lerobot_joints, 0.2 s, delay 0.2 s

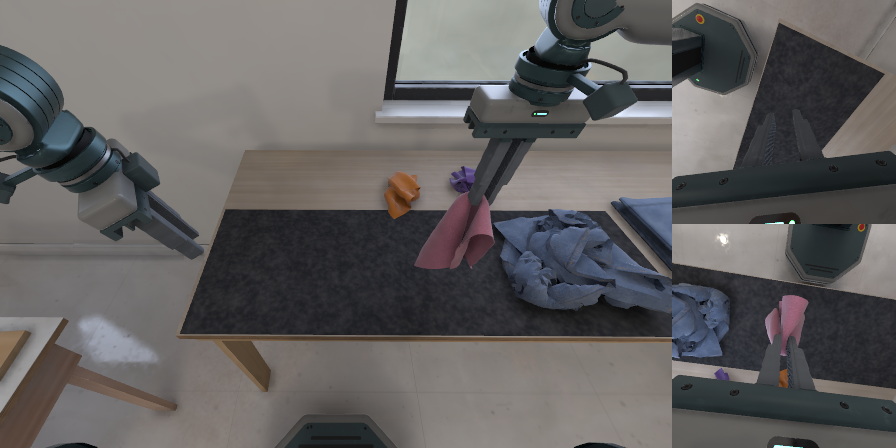R joints 121 50 -102 125 -67 89 -108, 466 -237 327, 0 0 -100, 0 100 0, 10. L joints 101 65 -82 142 102 -83 18, 408 237 277, 13 -23 -97, 87 50 0, 28. Torso joints 716. Base. Head 0 49. Camera 133 0 638, 66 0 -75, 0 -100 0
{"right_j1.pos": 121.1, "right_j2.pos": 50.2, "right_j3.pos": -102.2, "right_j4.pos": 124.6, "right_j5.pos": -67.1, "right_j6.pos": 89.0, "right_j7.pos": -107.8, "right_grip.pos": 8, "left_j1.pos": 100.9, "left_j2.pos": 65.3, "left_j3.pos": -81.7, "left_j4.pos": 142.3, "left_j5.pos": 102.4, "left_j6.pos": -82.9, "left_j7.pos": 18.2, "left_grip.pos": 22, "t1.pos": 716.2, "forward.pos": 0.0, "left.pos": 0.0, "turn_left.pos": 0.0, "pan.pos": 0.0, "tilt.pos": 48.8}

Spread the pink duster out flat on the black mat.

{"right_j1.pos": 121.1, "right_j2.pos": 50.2, "right_j3.pos": -102.2, "right_j4.pos": 124.6, "right_j5.pos": -67.0, "right_j6.pos": 89.0, "right_j7.pos": -107.7, "right_grip.pos": 4, "left_j1.pos": 100.9, "left_j2.pos": 65.3, "left_j3.pos": -81.7, "left_j4.pos": 142.3, "left_j5.pos": 102.4, "left_j6.pos": -82.9, "left_j7.pos": 18.2, "left_grip.pos": 22, "t1.pos": 716.3, "forward.pos": 0.0, "left.pos": 0.0, "turn_left.pos": 0.0, "pan.pos": 0.0, "tilt.pos": 48.8}
